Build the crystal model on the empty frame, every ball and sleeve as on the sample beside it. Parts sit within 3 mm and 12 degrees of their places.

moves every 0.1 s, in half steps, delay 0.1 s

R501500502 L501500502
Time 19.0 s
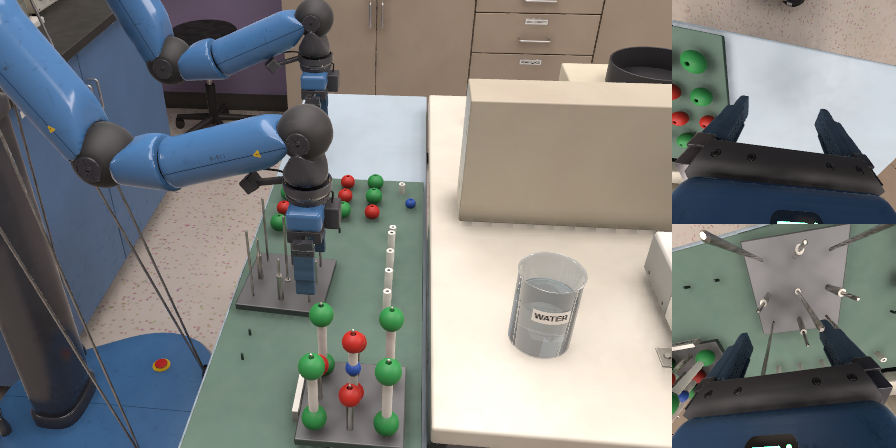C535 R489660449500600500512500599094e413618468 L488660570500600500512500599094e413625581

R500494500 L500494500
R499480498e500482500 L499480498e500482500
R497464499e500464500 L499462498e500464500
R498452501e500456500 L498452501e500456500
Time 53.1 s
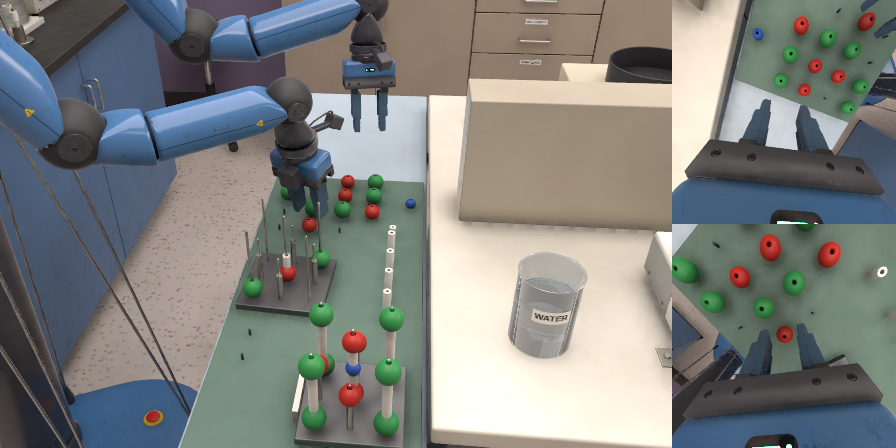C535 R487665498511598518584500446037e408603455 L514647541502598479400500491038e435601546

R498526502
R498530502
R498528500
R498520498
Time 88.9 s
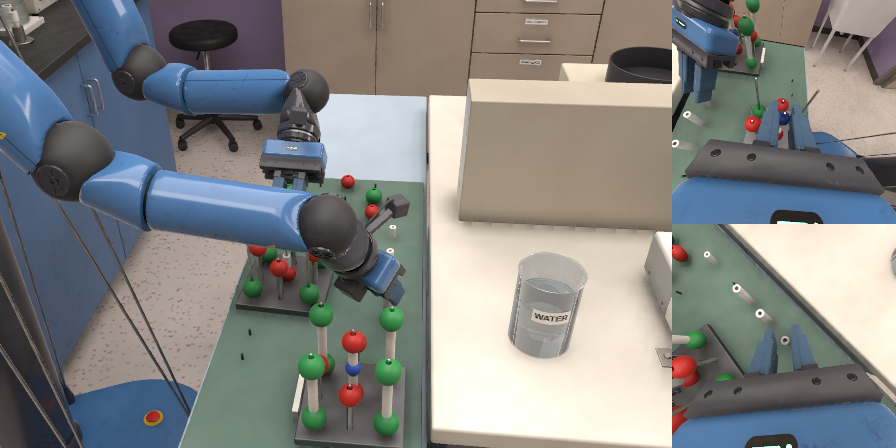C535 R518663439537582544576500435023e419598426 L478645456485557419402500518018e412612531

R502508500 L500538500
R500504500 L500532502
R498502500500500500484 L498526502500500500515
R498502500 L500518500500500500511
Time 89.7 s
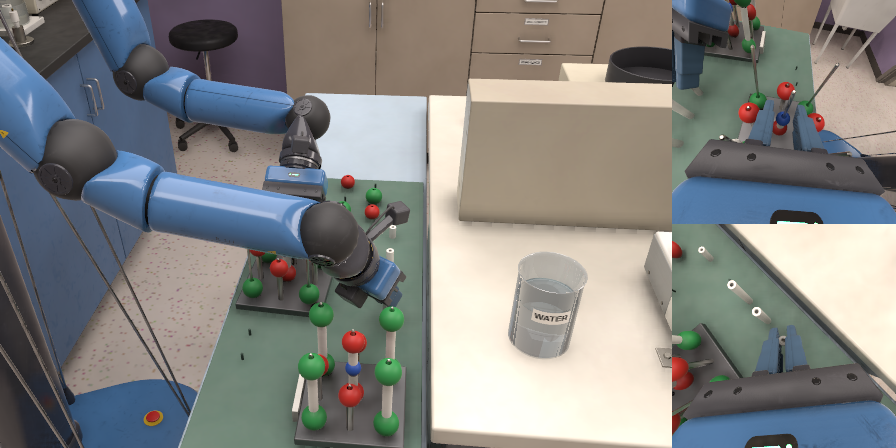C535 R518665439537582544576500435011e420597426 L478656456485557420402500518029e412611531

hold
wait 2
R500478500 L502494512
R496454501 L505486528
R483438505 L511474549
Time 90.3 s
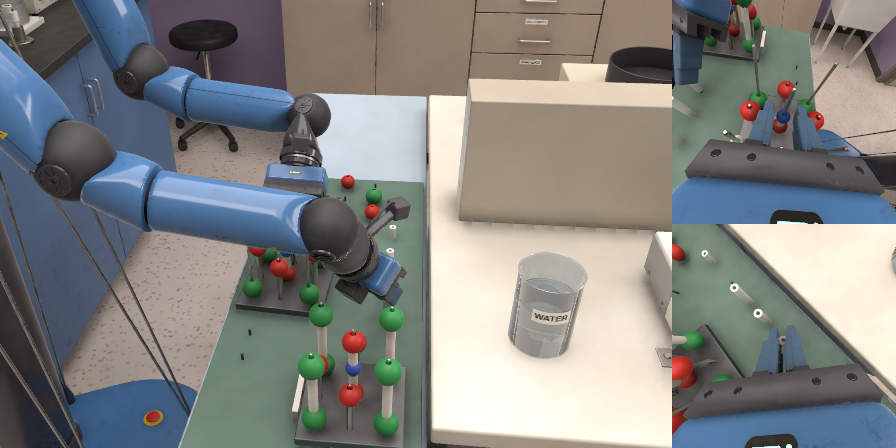C535 R518662439537582544576500435011e419598426 L479655458485558420402500518029e412612531

R467426508 L516464568500500500508
R453420512 L523462581
R446420514 L530468586
R440422515 L542476586504494499500
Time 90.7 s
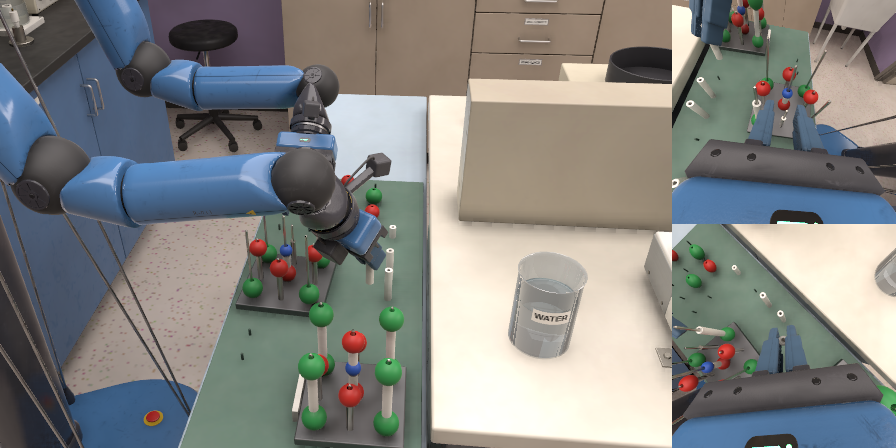C535 R510645440538582543576499435011e411604428 L483647473486557419402500518029e413612535

R436426518 L554488584508488499500
R426436519 L564506576510486500500
R416450519 L571524569512482500500
R409468522 L576538560514480500500
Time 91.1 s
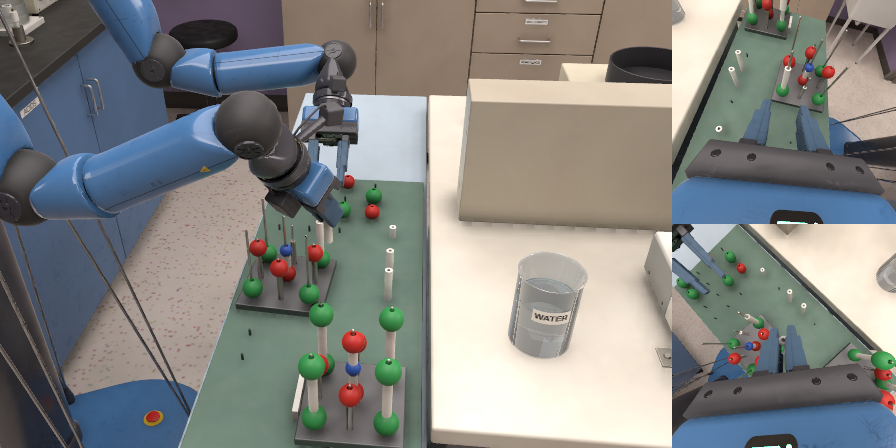C535 R495630444538582543576499435011e400609430 L496646491493562422400500508037e419610540

R403484526 L577548553514480499500
R405498523 L569554545514482500500
R414508519 L555556535512484498500
R438512515 L534546520
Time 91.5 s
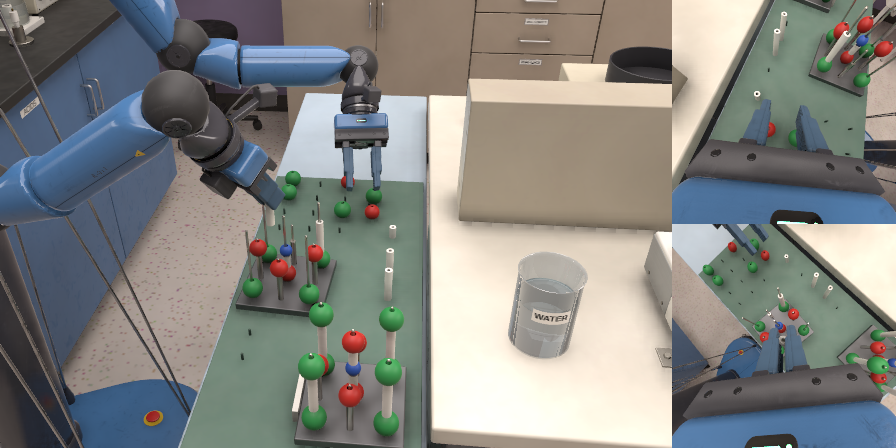C535 R474627449538582543576499435011e384615433 L512657502503569428400499495037e430604542

R461510509 L516534509504496499500
R483506505 L507518503
hold
R500500500
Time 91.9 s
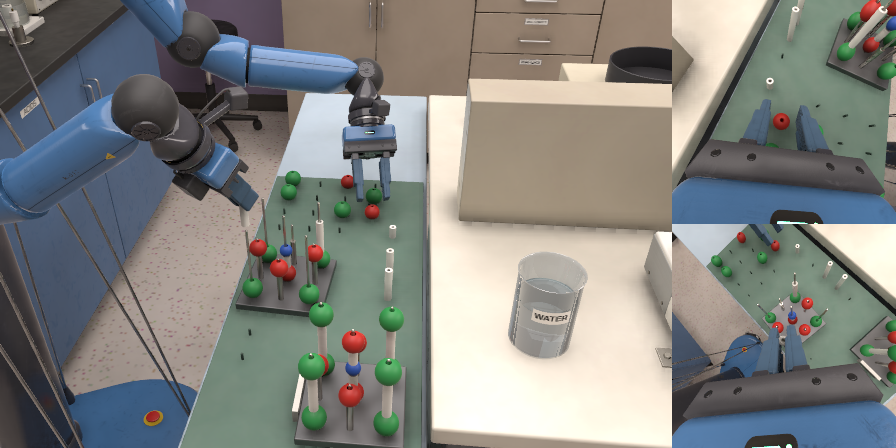C535 R467628451537582544576500435011e374616434 L515663505506571430400500492037e434601543

hold
R498500500
R498506500
R500512498 L498500498
R500516498 L498508498
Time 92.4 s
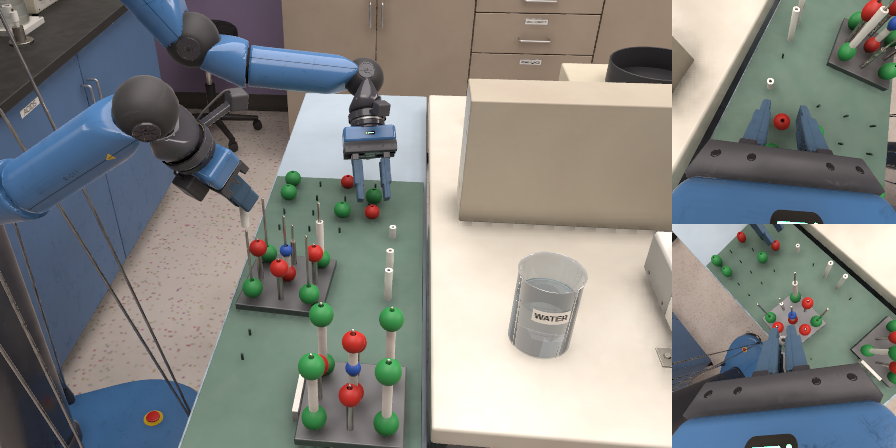C535 R467629451537582544576500435011e374616434 L515664504506571430400500491037e434601543

R500520500 L498516498
R500526500 L498520500
R500536500 L498520502
R500550500 L498520502
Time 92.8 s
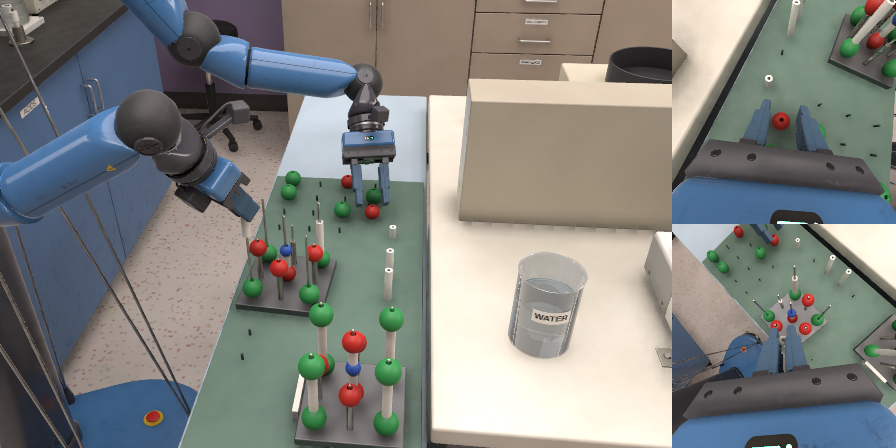C535 R467634450537582544576500435011e372616434 L515667504506571430400500492037e435601543

R498562500 L498518500
R498560498 L500514500
R500550498 L500508500
R500540498 L500504500
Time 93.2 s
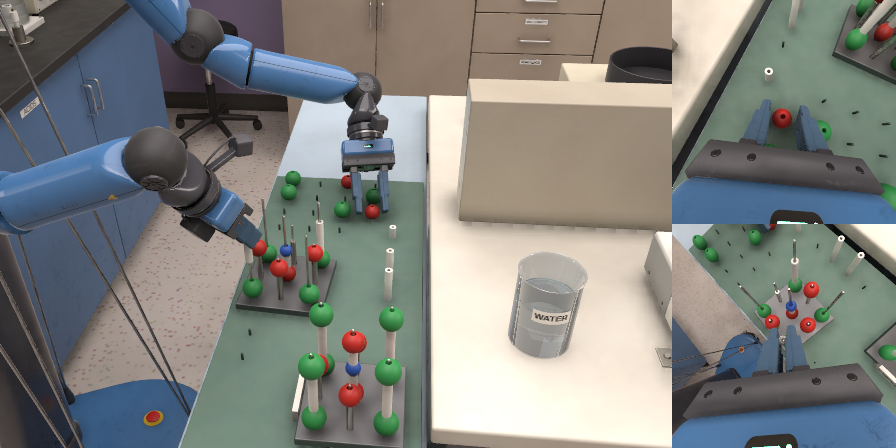C535 R467646450537582544576500435011e368617435 L515671504506571430400500491037e437600543

R500530500500500500514 L500502500500500500484
R500520500500500500512 L500502500
R500510500
hold
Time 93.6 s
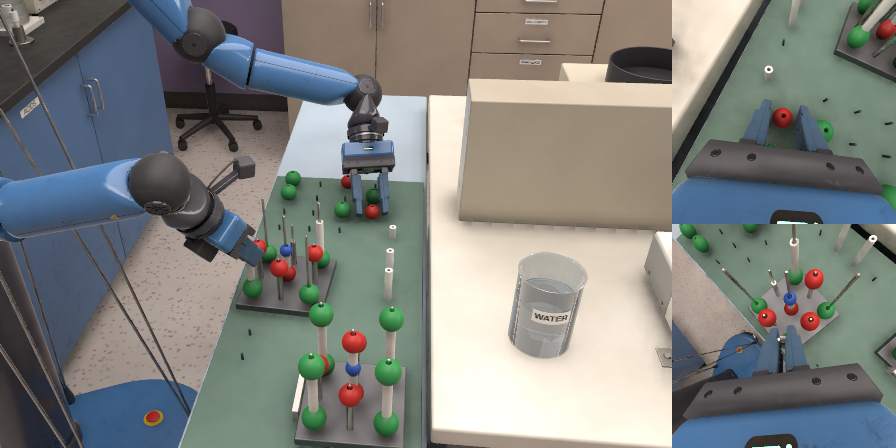C535 R467654450537582544576500435011e367617435 L515672504506571430400500492037e437599543

R498500500
hold
L500500500500500500491
hold
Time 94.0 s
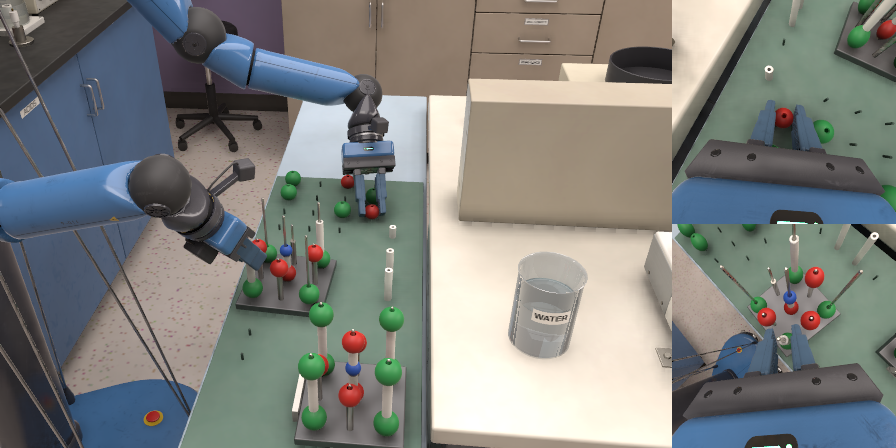C535 R467654450537582544576500435023e366617435 L515672504506571430400500491026e437599543

hold
R500486500 L500478500
R502468500 L500454498
R502444502 L495440495
R505422503 L490434492
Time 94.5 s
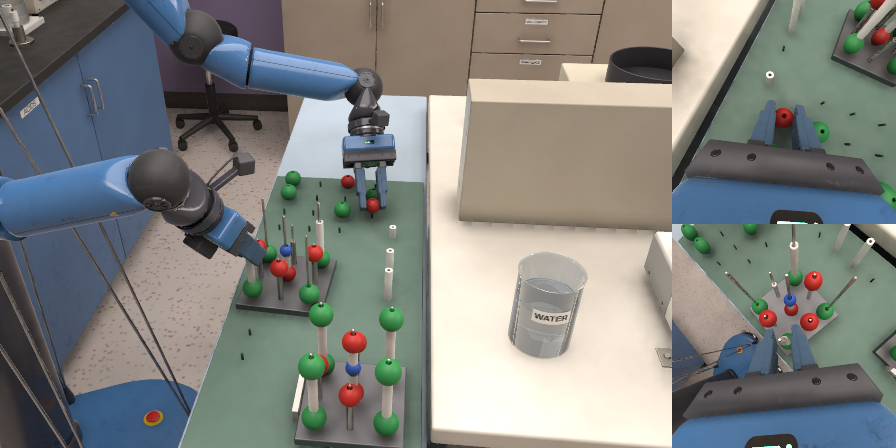C535 R467651450537582544576500435023e367617435 L515667504506571430400500491026e435601543

R513410504 L483432483
R523408506 L477434474
R540422509500498500500 L467442463
R557442514 L459450454
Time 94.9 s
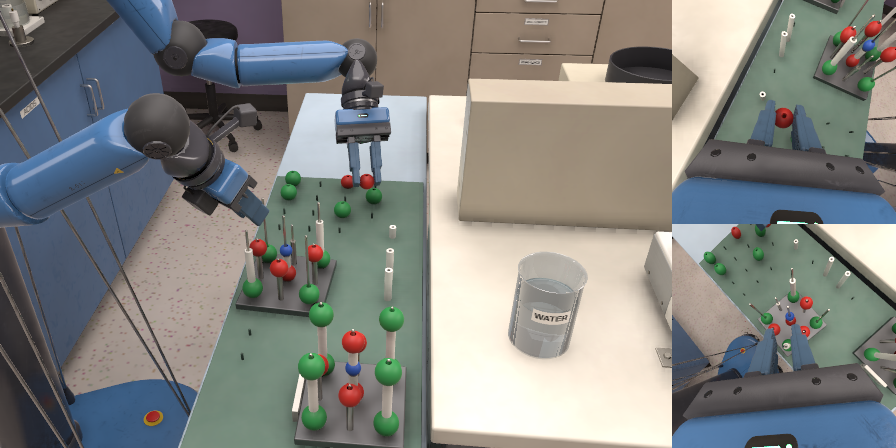C535 R470632451537582544576500435023e375616434 L511652501506571430400500491026e428605541

R574476517500496500500 L454458447
R585508521500494500500 L451464444
R587528521500494500500 L449472442
R585540521500492500500 L447480440
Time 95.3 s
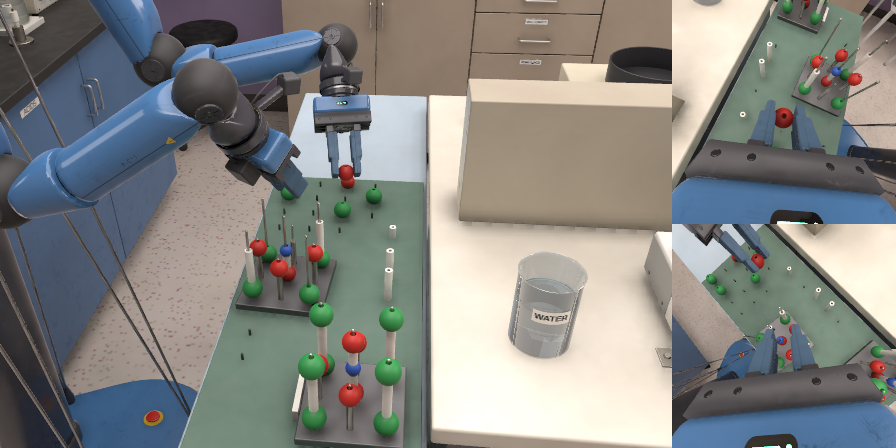C535 R485626455536582545578500438023e393612433 L501642490506571430400500491026e419610538

R581550520500492498500 L447488440
R577558519500494498500 L447494440
R572566518500494498500 L449502442
R570570516500494498500 L454510447
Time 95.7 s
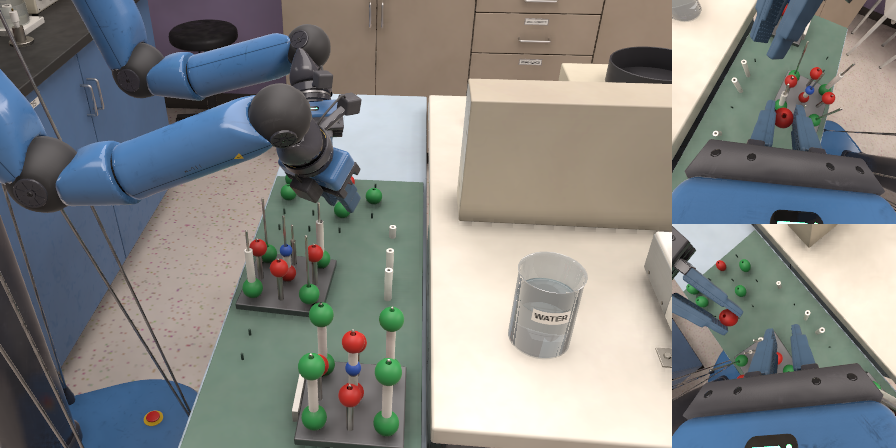C535 R504637460533582547582500442023e407606434 L490639476506571430400500491026e409613535

R564570515500496498500 L464520460
R555566512500498498500 L475530474
R536552508 L488530488
R519534505 L493524495
